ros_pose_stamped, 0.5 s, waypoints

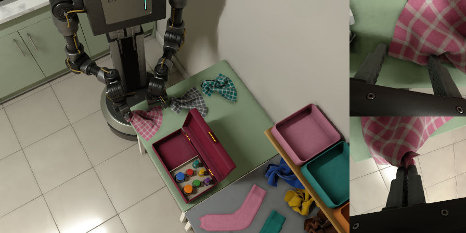R 415 -130 107, 26 9 -96, 95 17 27, 3. L 374 44 32, 6 -5 -100, 2 -100 5, 60. Base. Camera 1164 -179 1753, -37 16 -91, 32 95 3
right_pose: {position: {x: 0.4146, y: -0.1298, z: 0.1070}, orientation: {x: 0.634, y: 0.761, z: 0.120, w: 0.069}}
right_gripper: {position: 0.0034}
left_pose: {position: {x: 0.3743, y: 0.0438, z: 0.0315}, orientation: {x: 0.999, y: 0.011, z: 0.030, w: 0.023}}
left_gripper: {position: 0.0599}
base: {forward: 0.0000, left: 0.0000, turn_left: 0.000}

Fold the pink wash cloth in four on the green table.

right_pose: {position: {x: 0.4147, y: -0.1300, z: 0.1070}, orientation: {x: 0.635, y: 0.760, z: 0.120, w: 0.069}}
right_gripper: {position: 0.0000}
left_pose: {position: {x: 0.3741, y: 0.0454, z: 0.0138}, orientation: {x: 0.999, y: 0.008, z: 0.030, w: 0.023}}
